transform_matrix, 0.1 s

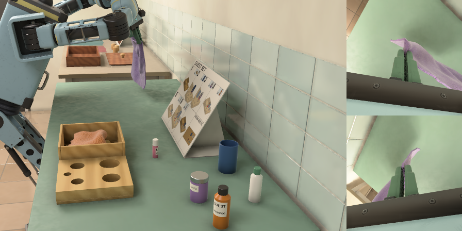R 534 -73 1096, 34 1 -94, -67 -70 -25, 5. L 531 133 1099, 34 1 -94, 28 -96 9, 3. Base. Camera 89 -1986 1391, 29 90 -33, 95 -30 2
right matrix: 0.661 -0.668 0.343 0.534 -0.712 -0.702 0.005 -0.073 0.237 -0.248 -0.939 1.096; gripper: 0.005
left matrix: 0.900 0.279 0.335 0.531 0.294 -0.956 0.007 0.133 0.322 0.092 -0.942 1.099; gripper: 0.003
base: 0.000 0.000 0.000

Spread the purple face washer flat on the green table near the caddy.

right matrix: 0.662 -0.667 0.341 0.534 -0.712 -0.703 0.006 -0.072 0.236 -0.247 -0.940 1.096; gripper: 0.007
left matrix: 0.899 0.281 0.336 0.531 0.295 -0.955 0.008 0.133 0.323 0.092 -0.942 1.099; gripper: 0.000
